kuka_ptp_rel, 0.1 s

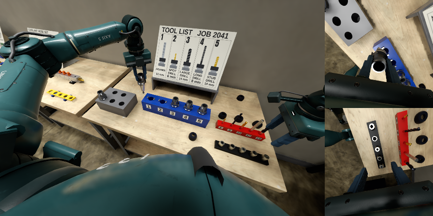R joints 98 69 -95 119 -87 90 -36, 390 -293 991, 0 0 -100, 100 -6 0, 60. L joints 95 45 -88 82 -87 96 -102, 532 266 1026, 0 0 -100, 64 -77 0, 31. Torso joints 406. Base. Head 17 48. Camera 105 23 1331, 63 19 -75, 29 -96 0

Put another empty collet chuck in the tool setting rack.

L: PTP_REL {A1 -0.26, A2 -2.22, A3 0.09, A4 0.13, A5 -0.04, A6 -0.23, A7 2.34}
L: GRIP(0.2)
